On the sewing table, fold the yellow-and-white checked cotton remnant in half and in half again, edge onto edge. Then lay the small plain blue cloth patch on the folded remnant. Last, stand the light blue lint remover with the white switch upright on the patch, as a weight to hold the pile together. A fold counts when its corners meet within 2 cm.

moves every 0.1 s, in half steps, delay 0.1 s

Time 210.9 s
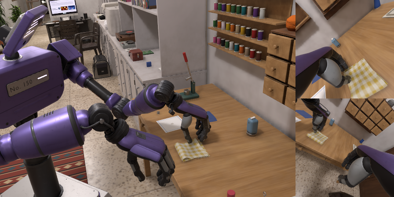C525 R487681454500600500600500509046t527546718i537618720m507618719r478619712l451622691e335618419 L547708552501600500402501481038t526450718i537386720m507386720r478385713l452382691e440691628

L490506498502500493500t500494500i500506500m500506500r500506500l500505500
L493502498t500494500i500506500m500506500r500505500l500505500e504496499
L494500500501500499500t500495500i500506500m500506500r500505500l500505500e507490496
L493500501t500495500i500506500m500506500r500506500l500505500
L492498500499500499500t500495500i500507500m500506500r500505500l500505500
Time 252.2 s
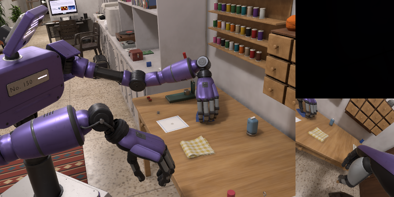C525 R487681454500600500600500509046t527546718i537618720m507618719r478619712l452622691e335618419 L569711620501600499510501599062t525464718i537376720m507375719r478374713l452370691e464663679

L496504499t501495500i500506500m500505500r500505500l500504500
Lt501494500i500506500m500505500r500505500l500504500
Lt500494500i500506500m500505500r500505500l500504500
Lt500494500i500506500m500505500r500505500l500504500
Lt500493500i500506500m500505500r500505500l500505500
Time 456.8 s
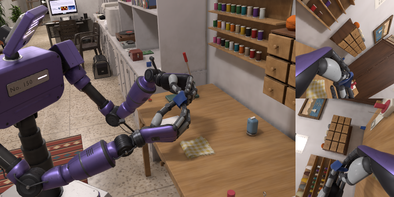C525 R525654546554458573583514446027t527556718i537609719m507608719r478610712l452612691e342710491 L534639554501509400400500499000t524429718i537409721m506411719r478412713l452408691e420722662

Rt500504500i500496500m500496500r500496500l500496500
Rt500504500i500496500m500496500r500496500l500496500
Rt499504500i500496500m500495500r500496500l500496500
Rt499504500i500496500m500495500r500496500l500496500
Rt500504500i500496500m500495500r500496500l500496500
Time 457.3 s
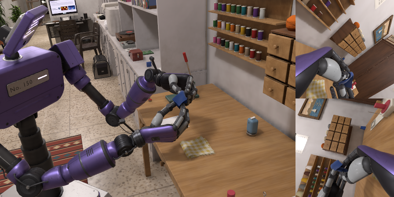C525 R525654546554458573583514446014t526562718i536602719m507602719r478603712l452605691e342710491 L534639554501509400400500499000t524429718i537409721m506411719r478412713l452408691e420722662

Rt500504500i500496500m500495500r500496500l500496500
Rt500504500i500496500m500495500r500496500l500496500
Rt500504500i500496500m500495500r500496500l500496500
Rt500504500i500495500m500495500r500496500l500496500
Rt500504500i500495500m500495500r500496500l500496500
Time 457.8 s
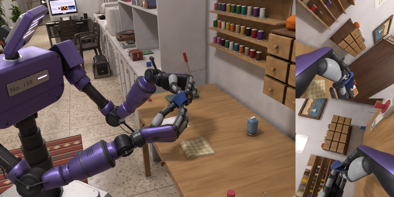C525 R525654546554458573583514446001t526568718i536596719m507594719r478597712l452599691e342710491 L534639554501509400400500499000t524429718i537409721m506411719r478412713l452408691e420722662

Rt500504500i500495500m500495500r500496500l500496500
Rt500505500i500494500m500496500r500496500l500496500
Rt500507499i500493499r500495500l500496500
Rt500508498i500495498m500498499r500496500
Rt502519494i499489496m500495498
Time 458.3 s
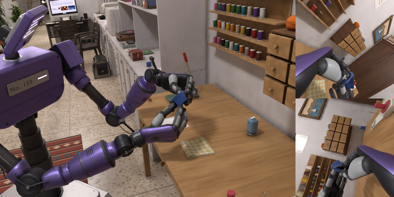C525 R525654546554458573583514446000t526569719i537592721m507589720r478590713l452592691e342710491 L534639554501509400400500499000t524429718i537409721m506411719r478412713l452408691e420722662

Rt503529490i498484494m501492496
Rt503531488i498482493m501491496
hold
hold
hold
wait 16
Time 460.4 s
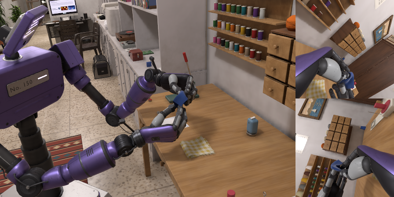C525 R525654546554458573583514446000t526572718i537593721m507587719r478588713l452592691e342710491 L534639554501509400400500499000t524429718i537409721m506411719r478412713l452408691e420722662

hold
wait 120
R497496500493498501500 L499502501
R496492499484496504500 L500504506
R496486496476494507500e527434404 L501506507
R494486497469492508500e530414382 L501506507
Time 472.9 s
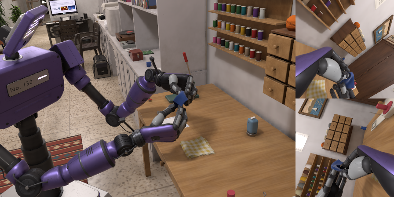C525 R525653546554463575583512446000t526572718i537593721m507587719r478588713l452592691e342709488 L534640554501509400400500499000t524429718i537409721m506411719r478412713l452408691e420722663

R496482496466492508500e533398379 L501506507
R494488497463490508500t503529489e534386380 L500508508
R494486500463490508500e536374385 L501510510
R496486501463490508500e536364393 L501510507
R494486503465492507500e535358404 L501510504
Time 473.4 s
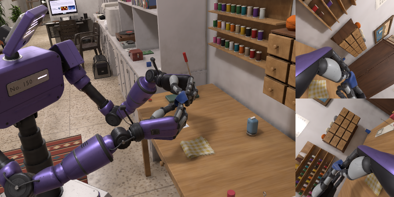C525 R525652545552490585586504449000t526572718i537593721m507587719r478588713l452592691e346691464 L535642556501509400400500499000t524429718i537409721m506411719r478412713l452408691e419722665

R493486504465492507500e534354417 L501510504
R491486503463492508500e532356433 L499510504
R493486504462492509500e533354445 L499510504
R493486504463494508500e532358458 L499512501
R494486506462494507500e529366472 L499514501
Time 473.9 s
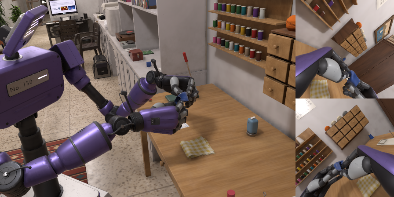C525 R525650544548519586588494453000t526572718i537593721m507587719r478588713l452592691e352664447 L536645558501509400400500499000t524429718i537409721m506411719r478412713l452408691e418723666

R493486504462496507500e529374483 L497514500
R493488507463496508500e524384493 L497514500
R491490506467498507500e523406503 L497512500
R494490506472498505500 L497508500
R493496504479498504500 L497506500
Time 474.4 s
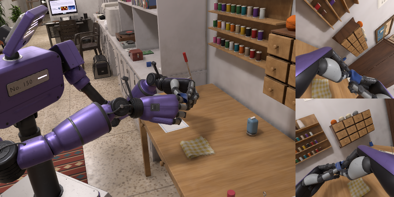C525 R524648544544547577589485457000t526573718i537593721m507587719r478588713l452592691e356638441 L536648558501509400400500499000t524429718i537409721m506411719r478412713l452408691e416724667

R494498506484498504500 L497504500
hold
R496498504497498500500 L497500500
hold
hold
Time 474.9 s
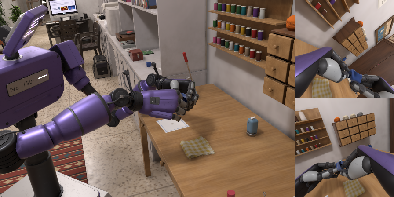C525 R524648544542557571590482460000t526573718i537593721m507587719r478588713l452592691e358630442 L536649558501509400400500499000t524429718i537409721m506411719r478412713l452408691e415725667

R496502501
hold
hold
R494504500
hold
hold
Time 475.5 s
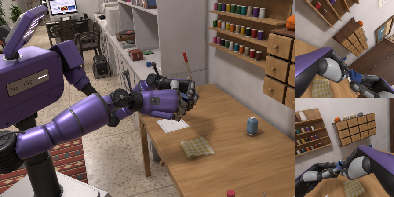C525 R524648544542556571590482460000t526573718i537593721m507587719r478588713l452592691e357630441 L536649558501509400400500499000t524429718i537409721m506411719r478412713l452408691e415725667

hold
Lt505473490i498517493m501506497r500499500l500499500
L497498503t504489495i499502498m500493500r499487502l498488502
R496500501497500500500 L497498506t503521501i499480502m500468503r499467503l497473502
R494500503494500500500 L497498508t503540501i499457500m500459503r500462501l500458500
R494500503494500500500 L497498511t503540502i499462500m501471500r501463499l502466498
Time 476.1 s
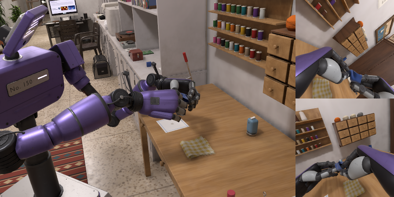C525 R524648543543557570590482460000t526573718i537593721m507587719r478588713l452592691e357630441 L536649558501509400400500499017t526437717i537398721m506390721r477389715l449388694e415725667

R494500503493500498500 L498496516t500532500i500480498m501485498r501481497
R494500500490500498500 L498496521t499514499i500491498m500491498r501491498l501491499
R494498500487498498500 L497494525t499505499
R493498501484498498500 L495492535t500499500r500499500
R493498501479500498500 L498490544
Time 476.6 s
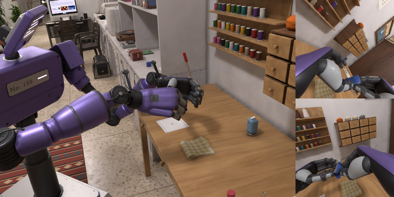C525 R523648543543562565590477463000t526573718i537593721m507587719r478588713l452592691e358627442 L536648564501509400400500499085t526475717i537363719m507363719r478362713l452358691e415725670

R493500501472500497500 L502488557504504499500
R496498499468500495500e519456523 L508486562511510497500
R500500497469502497500 L518488555520516495500
R503502497475502497500 L525492540527520493500
R506506497479502495500 L528496529530520493500
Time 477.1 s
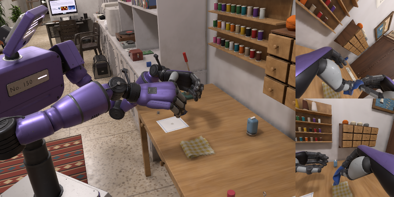C525 R523648541546575547588465469000t526573718i537593721m507587719r478588713l452592691e360617444 L539646577494519402400502507085t526474718i537363719m507363719r478362713l452358691e422720684

R509506497482502495500 L526496527531520492500
R506506500482502495500 L526496527531518492500
R507506499480502497500 L526496527531518492500
R506506497480502497500 L524498524531516492500
R507504499482502495500 L524498524531516492500
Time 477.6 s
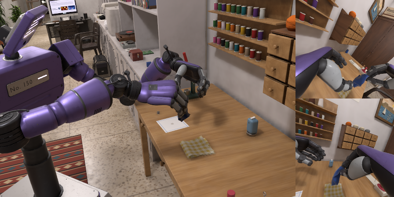C525 R527650539550581531586456474000t526573718i537593721m507587719r478588713l452592691e362614448 L545648584476545414404503529085t526474718i537363719m507363719r478362713l452358691e442698696

R507506499482502495500 L524498524530516491500
R509508497482502495500e515494527 L524496522528516489500
R511510497485502496500 L520502517526516483500
R511508500487502496500 L514504514523516478500
R511512500490504496500 L511508514523514475500
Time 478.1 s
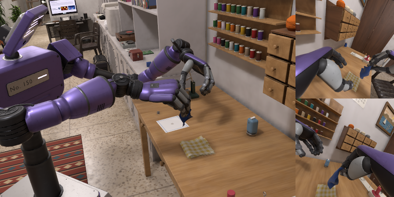C525 R530652537554582517584449480000t526573718i537593721m507587719r478588713l452592691e365610453 L551650591466567434412503547085t526474718i537363719m507363719r478362713l452358691e456677697

R514510500490504496500 L510508513520514475500
R514512500490502496500 L507508510519516473500
R514512500490502496500 L508508509517518475500
R514514497492504494500 L510508510517518475500
R514514497492504494500 L507508510519518476500
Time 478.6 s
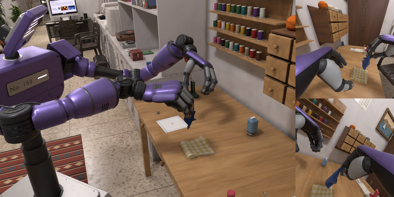C525 R535655537557582508582445483000t526573718i537593721m507587719r478588713l452592691e368611458 L555653595474584453423511563085t526474718i537363719m507363719r478362713l452358691e460667697

R514514500492502494500 L505510511519518476500
R514512500489502494500 L507508510519518476500
R513512499489502494500e515512530 L507510510519518476500
R513512502492502494500 L506510509517518478500
R514510497492504494500 L504512510517518478500
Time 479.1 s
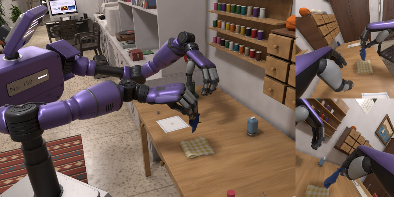C525 R540658536561580500579440487000t525573718i537593721m507587719r478588713l452592691e371613463 L558657599486595473440513579085t526474718i537363719m507363719r478362713l452358691e463660696

R514512497490504496500 L507510510517518478500
R511510500492502494500 L506510509517516480500
R510508502493502496500e512540527 L504508507514514483500
R507508499494502497500e511546523 L501506504510510487500
R503508500e510542519 L499504504506508492500
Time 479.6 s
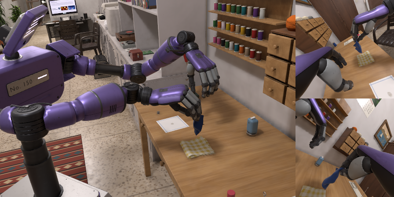C525 R544660535563578492577437489000t525573718i537593721m507587719r478588713l452592691e374616468 L561660603501599490455510589085t526474718i537363719m507363719r478362713l452358691e464656696

L499502504
R497498500500500497500
R497496500
L496500499500500500500
hold
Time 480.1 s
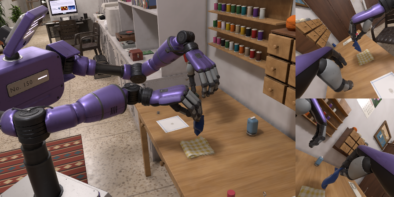C525 R545661535564577492576436490000t525573718i537593721m507587719r478588713l452592691e374620468 L562660603504600491458509590085t526474718i537363719m507363719r478362713l452358691e465656697

L497502500
R497500500
hold
R499500499 L497500500
hold
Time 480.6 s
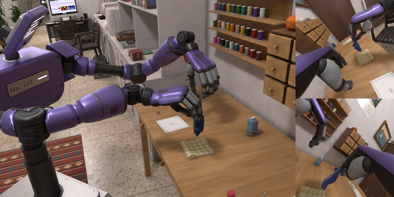C525 R545661535564577492576436490000t525573718i537593721m507587719r478588713l452592691e374620468 L562661603504600492458509590085t526474718i537363719m507363719r478362713l452358691e465656697

R497500500
hold
hold
hold
hold
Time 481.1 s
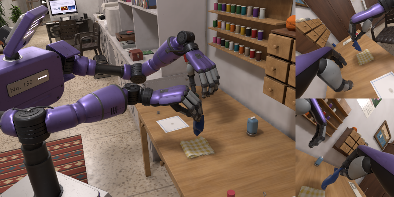C525 R545661535564577492576436490000t525573718i537593721m507587719r478588713l452592691e374620468 L562661603503600492458509590085t526474718i537363719m507363719r478362713l452358691e465656696

hold
hold
hold
hold
R503506506499496499500
R510512513499492499500
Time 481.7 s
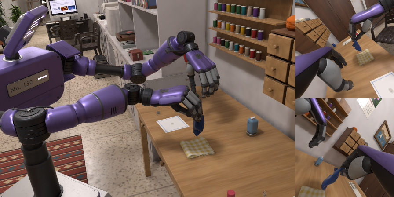C525 R545661535564577492576436490000t525573718i537593721m507587719r478588713l452592691e374620468 L562661603503600492458509590085t526474718i537363719m507363719r478362713l452358691e465656696

R517520520500488497500
R521522524501486496500
R521522524502484493500
R522520523502484493500e509534530
R521520524502484493500e511532534
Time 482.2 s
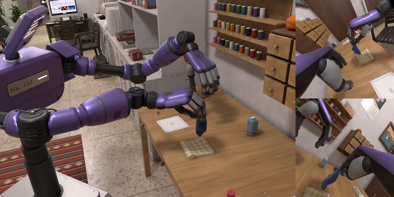C525 R551666540565576498576435499000t525573718i537593721m507587719r478588713l452592691e375624472 L562661603504600492458509590085t526474718i537363719m507363719r478362713l452358691e465656697

R522520526502484493500
R519524526502486493500
R521524522502486493500
R514528517503486492500
R501534507502488490500
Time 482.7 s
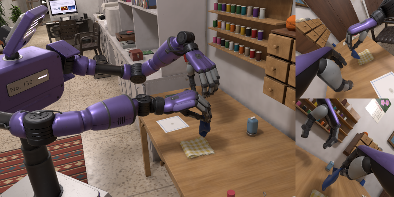C525 R558672548567574508574433510000t525573718i537593721m507587719r478588713l452592691e377628478 L562661603504600492457509590085t526474718i537363719m507363719r478362713l452358691e465656697

R487536493502492490500
R479538484503496492500
R476536481503498494500
R475538483503496494500
R476536478e483556494
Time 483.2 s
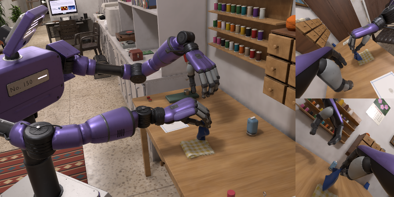C525 R556681547569571513569429515000t525573718i537593721m507588720r478588713l452592691e374643474 L562661603503600492458509590085t526474718i537363719m507363719r478362713l452358691e465656697

R473538478503498497500e483552494
R472534477503498497500e482552493
R471534478501498496500e485552496
R475528477e484548498
R478526483501500499500e487542504
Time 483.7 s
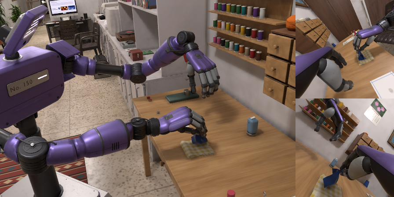C525 R550690542572568515566426515000t525573718i537593721m507588720r478588713l452592691e367655466 L562661603503600492458509590085t526474718i537363719m507363719r478362713l452358691e465656697

R483518488
R487512493
R493508496
hold
hold
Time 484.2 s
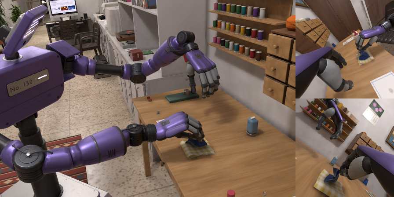C525 R546694539573567516566426514000t525573718i537593721m507588720r478588713l452592691e364662463 L562661603503600492458509590085t526474718i537363719m507363719r478362713l452358691e465656697

hold
hold
R496498499
hold
R494502497
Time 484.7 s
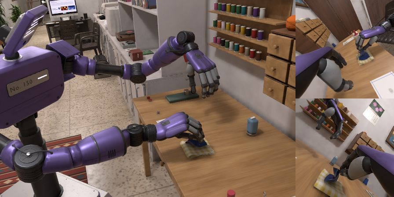C525 R546694539572567516566426514000t525573718i537593721m507588720r478588713l452592691e364661463 L562661603504600492458509590085t526474718i537363719m507363719r478362713l452358691e465656697

R490508490
R485514481500502497500
R481518474500504497500
R479520476500504500500
R479522476500504500500
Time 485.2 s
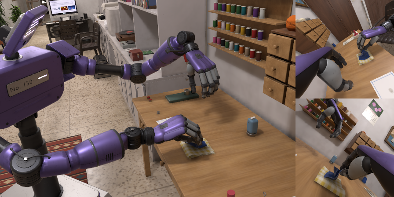C525 R543697535573567514565426513000t525573718i537593721m507588719r478588713l452592691e361665461 L562661603503600492458509590085t526474718i537363719m507363719r478362713l452358691e465656697

R479520476500506500500
R480520480
R485514484500504500500e497514506
R489510489e501508507
R492506494e504506510
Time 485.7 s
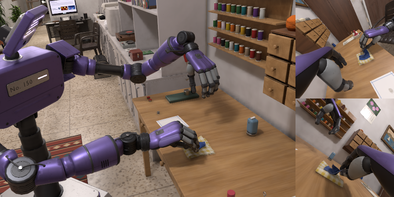C525 R539702529574567511566425510000t525573718i537593721m507587719r478588713l452592691e356671457 L562661603503600492458509590085t526474718i537363719m507363719r478362713l452358691e465656697

R494504497e508502514
Re510500516
hold
hold
hold
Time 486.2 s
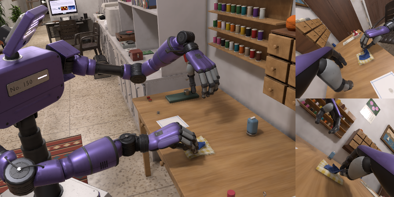C525 R538703528574567511566426510000t525573718i537593721m507587719r478588713l452592691e355671456 L562661603504600492458509590085t526474718i537363719m507363719r478362713l452358691e465656697

hold
R497498506
R498498510
R500498517500498500500
R498500518
R498498518500498500500
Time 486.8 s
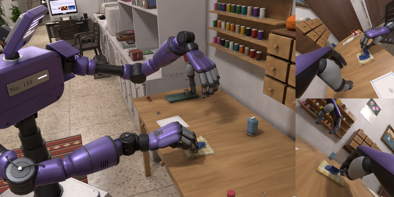C525 R538703530573567511566426510000t525573718i537593721m507588719r478588713l452592691e356671457 L562661603504600492458509590085t526474718i537363719m507363719r478362713l452358691e465656697

R498498518
R498498516500498500500
R497500514
R498498510500498497500
R498498510
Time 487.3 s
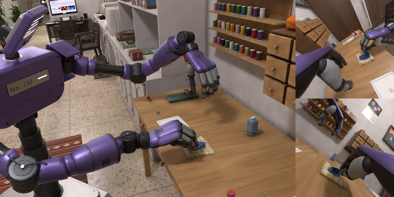C525 R538703535573567512566426511000t525573718i537593721m507588719r478588713l452592691e357671459 L562661603504600492458509590085t526474718i537363719m507363719r478362713l452358691e465656697

hold
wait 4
R497498500
hold
hold
R497498494 L496514479499496499500
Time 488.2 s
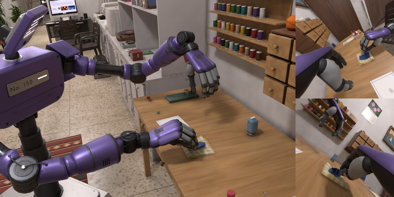C525 R539703536573567513566425512000t525573718i537593721m507588719r478588713l452592691e357672460 L562661603503600492458509590085t526474718i537363719m507363719r478362713l452358691e465656697

R496498490 L495530455497490497500
R496498484500502500500 L494548431497486497500
R497500480e507494504 L494554416497484497500
R498498477500502500500e506494503 L493558409497484497500
R498500477 L493558409497484494500
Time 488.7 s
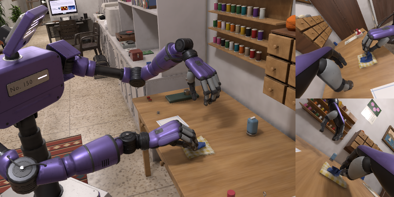C525 R538703533574567512566425511000t525573718i537593721m507588719r478588713l452592691e356672458 L562670590505599490449511585085t526474718i537363719m507363719r478362713l452358691e463663692

R497500480500502500500 L493558409496484493500
R497498486500502500500 L494558411494484494500
R496498490 L494558411494482494500
R497500491500502500500 L491560411494484494500
L490566418496486493500
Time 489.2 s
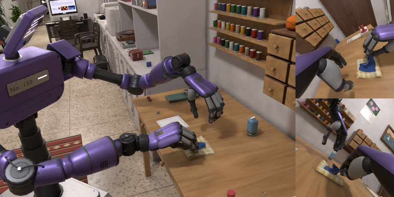C525 R538703528574567511566426510000t525573718i537593721m507587719r478588713l452592691e355671456 L561685567509599489436514575085t526474718i537363719m507363719r478362713l452358691e461673680

L491574431497488494500
L491566456
L492552480
L494538494
L496528499
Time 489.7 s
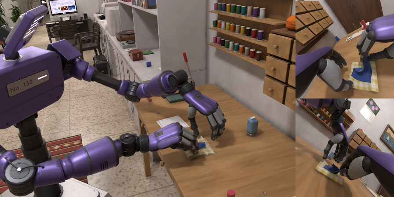C525 R538703528574567511566426510000t525573718i537593721m507587719r478588713l452592691e355672456 L560702552511599489430516569085t526474718i537363719m507363719r478362713l452358691e456681671

L496522499
L497516500499500499500
L499506499
hold
hold
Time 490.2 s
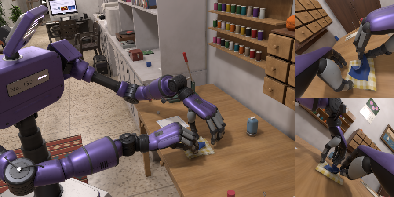C525 R538703528574567511566426510000t525573718i537593721m507587719r478588713l452592691e355671456 L560707551513598487430518569085t526474718i537363719m507363719r478362713l452358691e454685672

hold
hold
hold
L497498500
L497496500
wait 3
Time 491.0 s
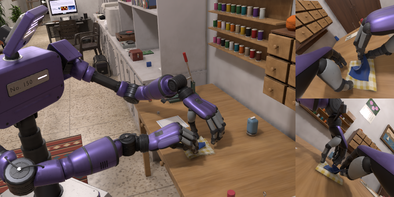C525 R538703528574567511566426510000t525573718i537593721m507587719r478588713l452592691e355671456 L560707551513598487430518569085t526474718i537363719m507363719r478362713l452358691e455684672

hold
L497500500
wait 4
L500500500
L503500500
L506500500
L507498502
L508498500
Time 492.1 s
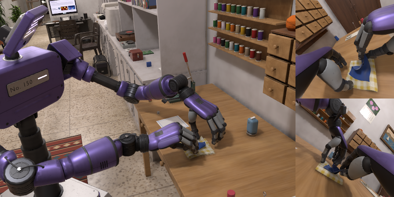C525 R538703528574567511566426510000t525573718i537593721m507587719r478588713l452592691e355671456 L561707551512598488430517569085t526474718i537363719m507363719r478362713l452358691e455684671

L508498500
L506500500
L504500501
L504498501
hold
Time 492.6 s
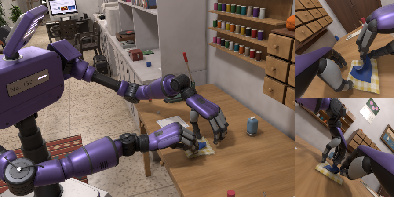C525 R538703528574567511566426510000t525573718i537593721m507587719r478588713l452592691e355671456 L564707551512598488430517569085t526474718i537363719m507363719r478362713l452358691e456683670

L500500500
hold
hold
hold
hold
L497494500
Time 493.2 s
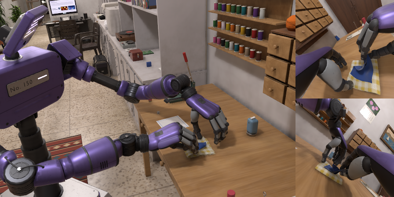C525 R538703528574567511566426510000t525573718i537593721m507587719r478588713l452592691e355671456 L564707551513598488430518569085t526474718i537363719m507363719r478362713l452358691e456683670

L499488501
L499480501
L499474504
L500470514
L501466527
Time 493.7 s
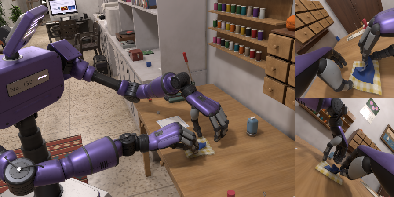C525 R538703528574567511566426510000t525573718i537593721m507587719r478588713l452592691e355671456 L564703552513598487430518569085t526474718i537363719m507363719r478362713l452358691e456681670

L504470538
L502476542
L502482540
L502484534
L501488524
